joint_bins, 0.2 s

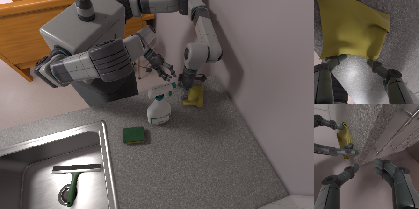R joints 133 -5 -107 113 -118 89 124, 474 84 924, 82 -4 -58, -58 2 -82, 32, tips 0 -25 145, 12 24 147, -12 24 146. L joints 114 25 -96 84 -75 76 -5, 585 -16 941, 3 -25 -97, 46 -86 23, 63, tips 0 9 145, 12 -54 147, -12 -88 140. Torso joints 161. Camera 664 -423 1602, -23 41 -88, 88 47 -1

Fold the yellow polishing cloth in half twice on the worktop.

128 128 128 128 128 128 128 66 128 128 128 128 128 128 128 128 128 129 126 127 126 128 130 129 126 128 128 128 128 128 128 128 128 128 128
